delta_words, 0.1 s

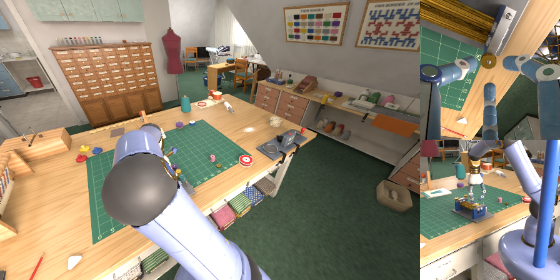R -200 543 427, 0 100 0, 47 0 -88, 38, tips 0 -27 147, 24 13 146, -24 13 147. Camera 690, 0 60 80, 100 0 0

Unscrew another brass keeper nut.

R left 5 down 11 near 4 cw 8 open 1t500500500i500500500m500500500
